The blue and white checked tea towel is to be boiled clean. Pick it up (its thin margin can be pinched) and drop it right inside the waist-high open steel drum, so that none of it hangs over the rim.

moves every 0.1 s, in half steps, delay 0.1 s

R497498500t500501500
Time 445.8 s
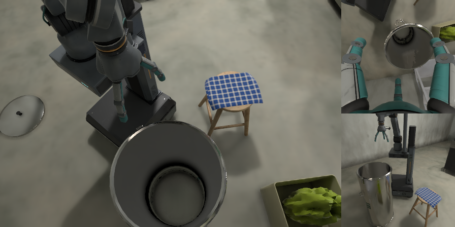C564 R468610323499600500579500439142t500418647i571541647m429541647e419543385

R502506510503502497500
R508520522507504495500i499500500m501500500
R515534538509508492500t500503501i496498502m504498502
R520542548512510489500t500506502i491495503m509495503
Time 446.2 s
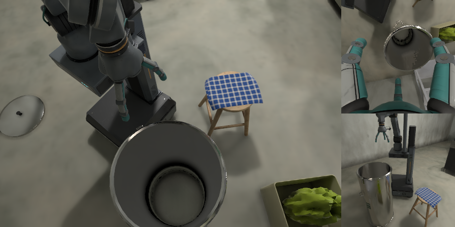C564 R470613326502600503578501437142t500420647i570540647m430540647e419543386

R524546556513512487500t500502501i497498501m503498501
R527550558517512486500t500506502i492495503m508495503
R533554564518514484500t500500499i501500500m499500500
R536556566520514482500t500508501i490494502m510494502
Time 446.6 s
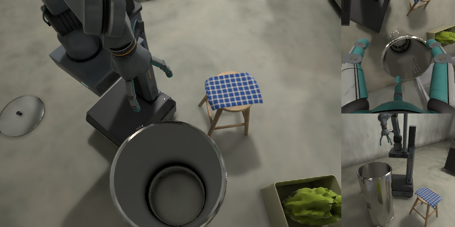C564 R475622336510599511573501431130t500425649i563536650m437536650e419542388

R540558571521516481500t500498499i503502498m497502498
R541558576522516479500t500508501i490494501m510494501
R546558577525518479500t500498498i505503496m495503496
R549558576525518479500t500505500i496498500m504498500
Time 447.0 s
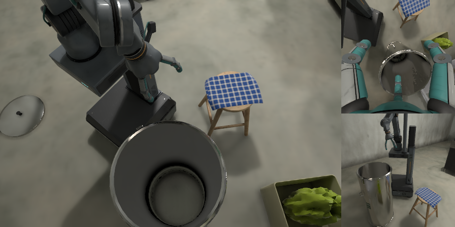C564 R483633349522595522566502425119t500430649i558533650m442533650e420542389

R551558573526520478500t500513500i487493501m513493501
R551558570525520476500t500503500i500500499m500500499
R552558569527522476500t500506500i494497500m506497500
R552558569527522476500t500494498i509505497m491505497
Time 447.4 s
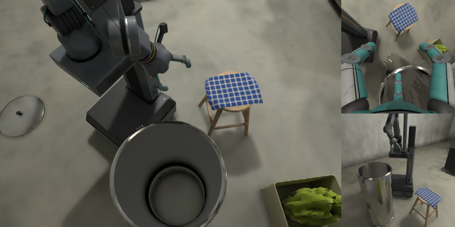C564 R493643362538587533557507418111t500435648i554532649m446532649e424544388

R555556569529522474500t500498499i504502499m496502499
R555552566527522473500t500498499i505503498m495503498
R554548560527522473500t500503499i499500499m501500499
R554544557529522474500t500508500i494496500m506496500
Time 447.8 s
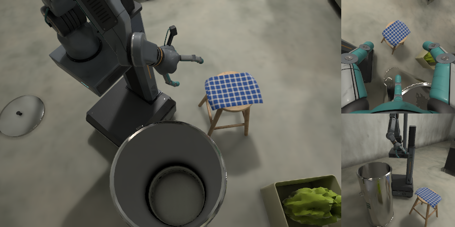C564 R503652374554574540547514413117t500434647i558534647m442534647e430548385

R552542553529522474500t500502499i498498499m502498499
R550540549529522474500t500503500i498498500m502498500
R548538545526520475500t500508500i490494501m510495501
R547536541526520475500t500501500i495497500m505497500
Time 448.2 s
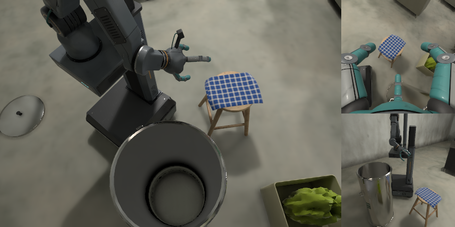C564 R513659383569558544538523410105t500440647i553530647m447530647e439555381

R542534537526520475500t500508501i486492500m514492500
R539532532525522476500t500501500i497499499m503498499
R534528528525520476500t500507500i493496499m507496499
R531526525523520478500t500498499i505503499m495503499
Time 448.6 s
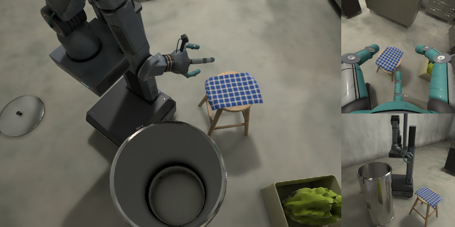C564 R521665389581541542531532410087t500446647i544525647m456525647e450564378

R528526523523518478500
R526526519522518479500t500499500i503502500m497502500
R524526515521516481500t500499500i502501500m498501500
R518522512520516482500t500501500i499500500m500500501
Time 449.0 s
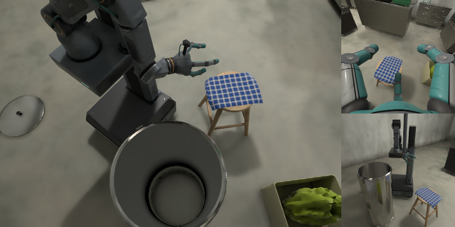C564 R526670393589526538526541412093t500445647i547527647m453527647e460575376

R516518508518514484500i500501500m500501500
R512516507517514486500t500501500i499500500m501500500
R510514503514512486500t500503500i496497500m504498500
R507512501512510489500t500507500i491494500m508495500
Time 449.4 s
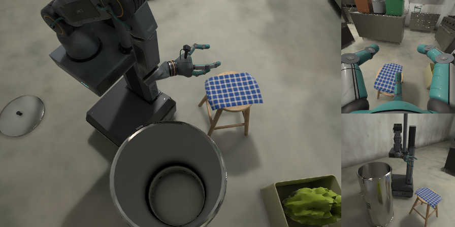C564 R529673394594514532522548415092t500446647i546527647m453527647e466585376

R504508501509506492500t500501500i501500500m500499500
Ri503502500m498501500
R498500499503502497500i505503500
Rt500498500
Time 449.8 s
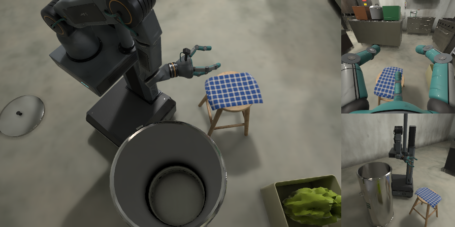C564 R530674394595509530522550416089t500447647i546526647m454526647e469589376

R497498500
R497498500
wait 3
R496496499
hold
hold
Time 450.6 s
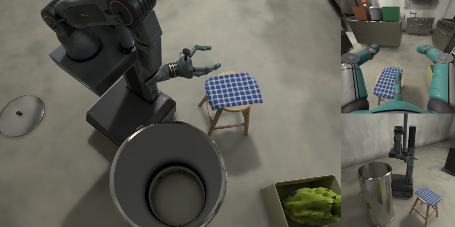C564 R530674394595509530522550416091t500446647i546527647m454527647e469589376

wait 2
R497502500
R497508500e500510500
R497518500e499520502
R497526500e499528502
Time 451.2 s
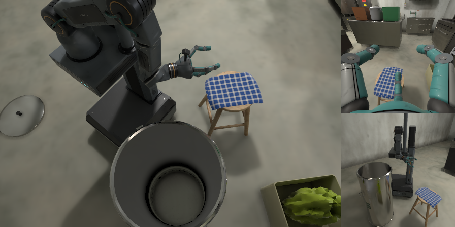C564 R529675394595509530522550416091t500446647i546527647m454527647e469591376

R497534500e499536502
R499542502e500544500
R499552502e503554500
R497560500e504562498
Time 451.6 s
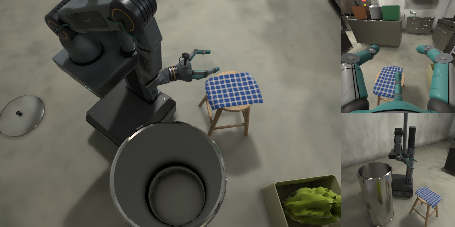C564 R529681394595509530522550416091t500446647i546527647m454527647e469598376

R497562500e504564498
R498562499e503564497
R498556499e501558498
R497552500e500554500
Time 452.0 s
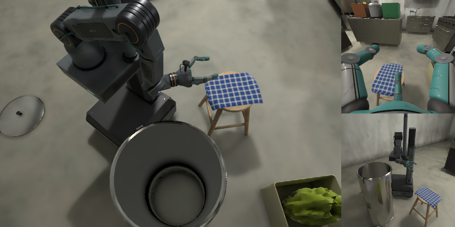C564 R530693394595509530522550416091t500446647i546527647m454527647e469609376

R497550500e499550502
R497554500e500554500
R497554500e500556500
R497556500e500556500
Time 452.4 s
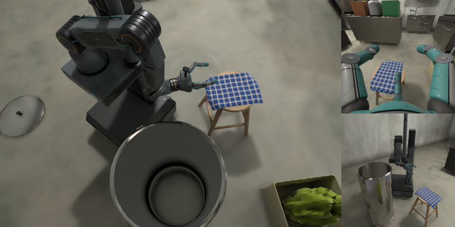C564 R529702394595509530522550416091t500446647i546527647m454527647e469619376

R497554500e500556500
R499552502e500554500
R500552500e500554500
R500550500e500552500
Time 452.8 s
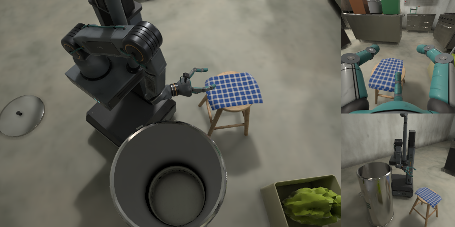C564 R529712394595509530522550416091t500446647i546527647m454527647e469628376

R498548499e500550500
R497546500e500548500
R497546500e500548500
R497548500e500548500
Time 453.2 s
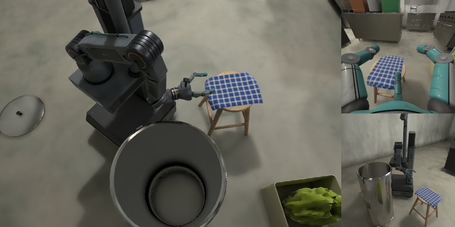C564 R530721394595509530522550416091t500446647i546527647m454527647e469637376

R497550500e500552500
R497552500e500554500
R498554499e500554500
R498552499e500554500
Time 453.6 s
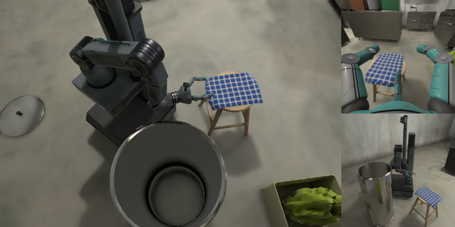C564 R529730394595509530522550416091t500446647i546527647m454527647e469646376

R498552499e500552500
R499550502e500552500
R499548502e499550502
R499552502e500554500
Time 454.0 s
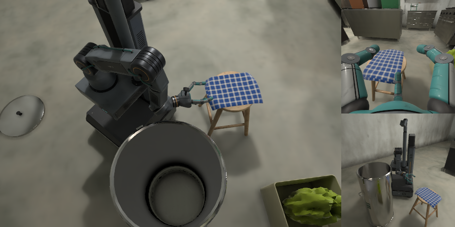C564 R529739394595509530522550416091t500446647i546527647m454527647e469656376

R497552500e500554500
R498554499e500556500
R498552499e500554500
R498552499e500554500
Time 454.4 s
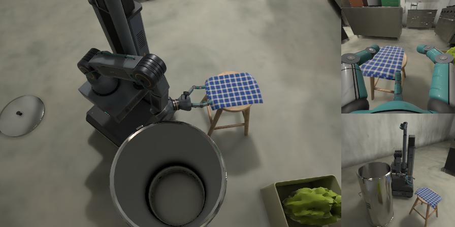C564 R529749394595509530522550416091t500446647i546527647m454527647e469665376

R497548500e499550502
R499544502e497546503
R499538502e495538503
R500528500e496530502
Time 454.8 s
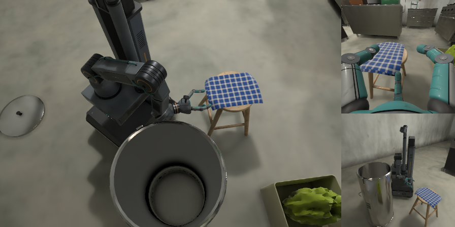C564 R529757394595509530522550416091t500446647i546527647m454527647e469673376

R498518499e497520500
R498510499
hold
hold
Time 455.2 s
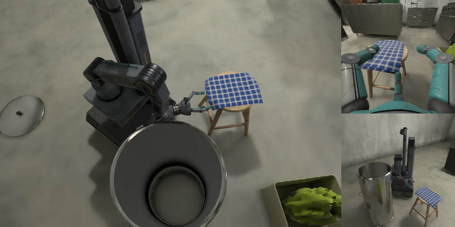C564 R529761394595509530522550416091t500446647i546527647m454527647e469676376

hold
R499508502
R500518503500498500500
R502532504500496500500
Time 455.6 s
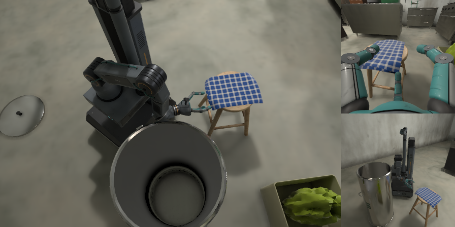C564 R529762394595509530522550416091t500446647i546527647m454527647e469678376

R503540503500494500500
R505546504500494500500
R505550504500494500500
R507552504500492500500
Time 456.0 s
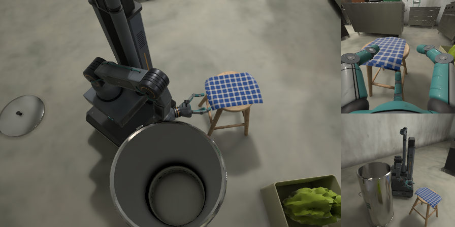C564 R530769395594509533524550417091t500446647i546527647m454527647e472685374

R509554505500492500500
R509554502500492500500
R506554502500494500500
R506550502500494500500
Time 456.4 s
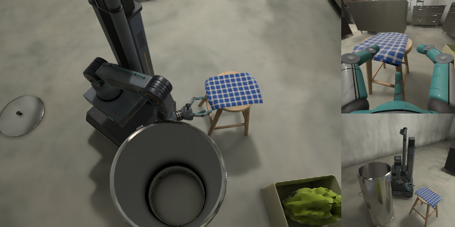C564 R532779395592509538528550418091t500446647i546527647m454527647e474695372

R505546504500494500500
R505538504
R506530502500496500500
R504518501
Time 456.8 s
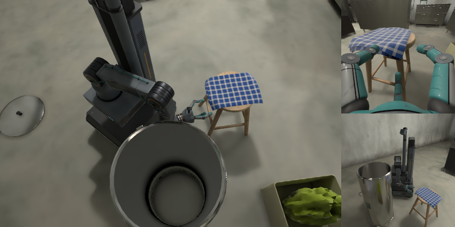C564 R533787396591509541531550419091t500446647i546527647m454527647e475703371

hold
hold
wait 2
R503498503
R506498505
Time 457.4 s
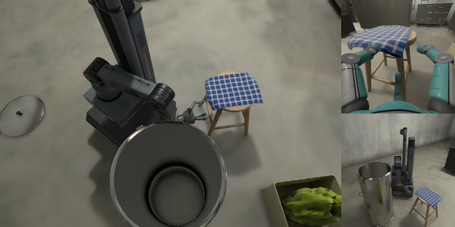C564 R533788396591509541532550420091t500446647i546527647m454527647e476704371

R509498508
R511498509
R511496509
R511496509
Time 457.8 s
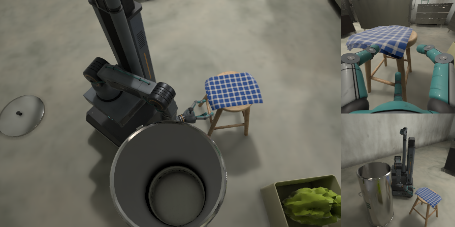C564 R535789397591509541532550420091t500446647i546527647m454527647e477704373

R511496509
R512496507
R511496506
R511498506
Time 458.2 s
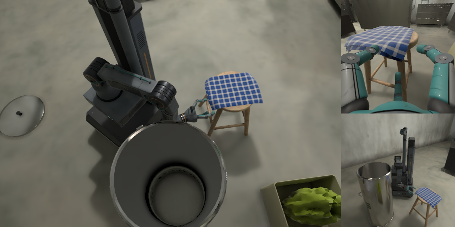C564 R537788399591509541532550420091t500446647i546527647m454527647e478704375

R511498506
R512498507
R512496507
R512496507
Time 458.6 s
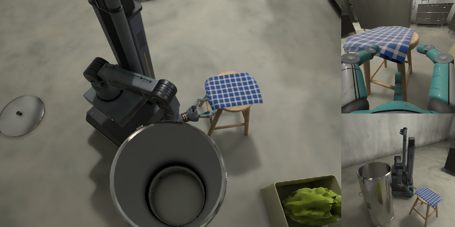C564 R540788400591509541532550420091t500446647i546527647m454527647e478704377

R511498506
R511498506
R509498508
R509498508
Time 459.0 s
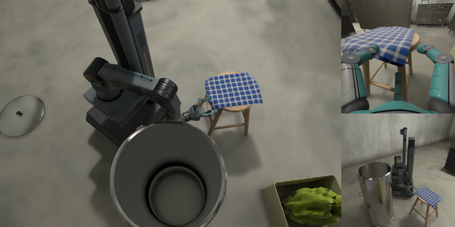C564 R542788401591509541532550420091t500446647i546527647m454527647e479704378

R511498506
R512498507
R512496507
R511496506
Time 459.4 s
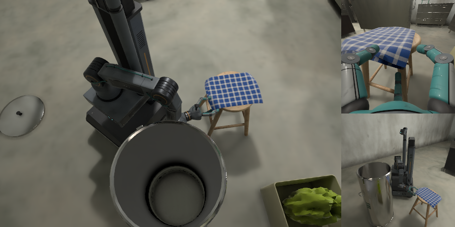C564 R544788402591509541532550420091t500446647i546527647m454527647e480704380

R511496506
R511498506
R511498506
hold
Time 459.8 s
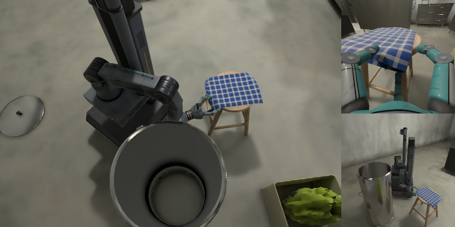C564 R546788404591509541532550420091t500446647i546527647m454527647e481704382

hold
hold
hold
R503498500t500502500i497498500m503498500
R504498501t500508499i490494499m510494499
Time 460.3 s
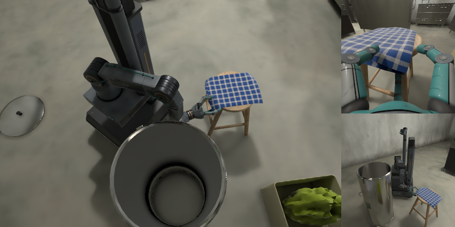C564 R547788404591509541532550420090t500446647i546527647m454527647e481704382

R507498501t500505500i496498500m504498500
R507498501t500504500i495497500m505497500
Ri501501500m498501500
hold
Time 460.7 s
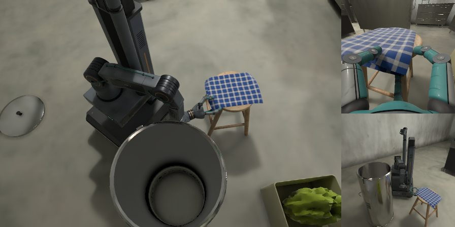C564 R548788404591509541532550420077t500452646i540523646m460523647e481704382

R500498500
Ri499500500m501500500
Rt500505500i494496500m507496500
Rt500503500i498499500m503498500
Rt500507499i492495499m508495499
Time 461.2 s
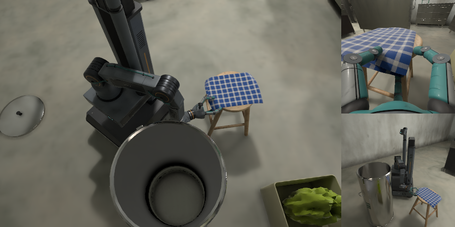C564 R548788404591509541532550420072t500455647i538522646m462522647e481704383

Rt500503500i499499500m501499500
Rt500504499i495497499m505497499
Rt500503501i499499501m501499501
Rt500504499i494497499m506497499
Rt500501501i500500501m500500501
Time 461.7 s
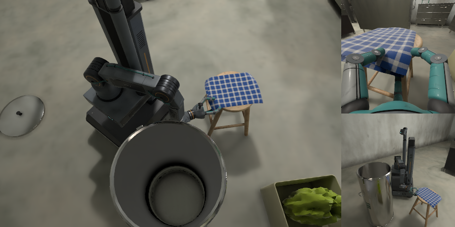C564 R548788404591509541532550420062t500460646i534520646m466519646e481704383

hold
Ri501500501m499500501
Rt500504499i494497499m506497499
Rt500503500i498499500m502499500
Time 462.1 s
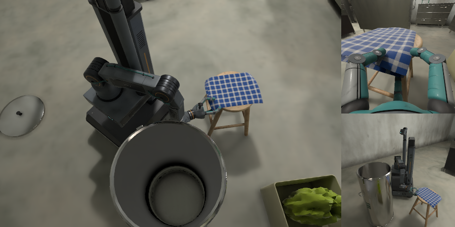C564 R548788404591509541532550420059t500461647i532519647m468518647e481704383

Rt500506499i494496498m507496498
Rt500504500i499499500m501499500
Rt500505499i494496499m507496498
Rt500501500i500500501m499501501
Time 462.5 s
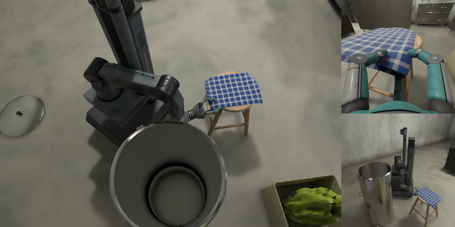C564 R548788404591509541532550420049t500466646i528516646m473516646e481704383

Rt500505499i495497499m505497499
Rt500503500i500500501m500500501
Rt500504499i495498499m505497499
Rt500502500i501501501m499501501
